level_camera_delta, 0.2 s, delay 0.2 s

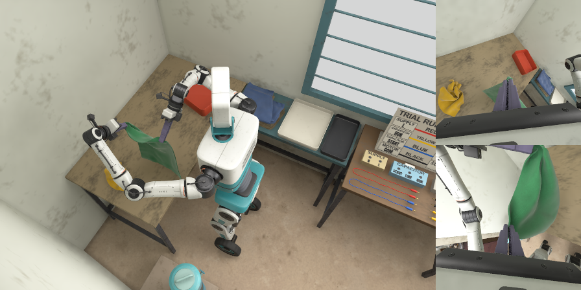R -324 1326 844, -41 74 -53, 24 65 72, 5. L -527 1333 933, 22 70 68, 75 -56 34, 3. Base. Camera 2596, -4 85 52, 100 4 0

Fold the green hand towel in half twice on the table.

R489509455497502500499 L486522459498497500497 B500500500
